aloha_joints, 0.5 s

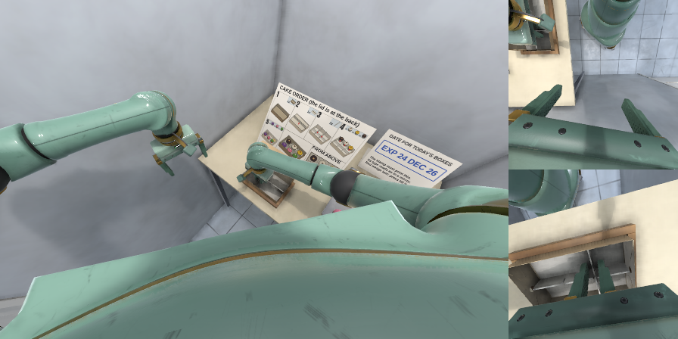R joints 32 12 -60 69 57 -94 127, 407 -104 29, 4 -6 -100, 78 63 0, 18. L joints 73 35 -89 102 107 -100 123, 412 140 246, -5 -2 -100, -42 91 0, 110. Torso joints 520. Base. Camera 86 -13 720, 47 -10 -87, -20 -98 0
[1.271, 0.611, -1.558, 1.772, 1.870, -1.752, 2.145, 1.00, 0.558, 0.218, -1.055, 1.209, 1.000, -1.636, 2.222, 0.16, 0.520, 0.000, 0.000, 0.000]

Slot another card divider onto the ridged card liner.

[1.272, 0.610, -1.558, 1.773, 1.870, -1.753, 2.147, 1.00, 0.542, 0.283, -1.045, 1.376, 1.066, -1.762, 2.319, 0.16, 0.520, 0.000, 0.000, 0.000]
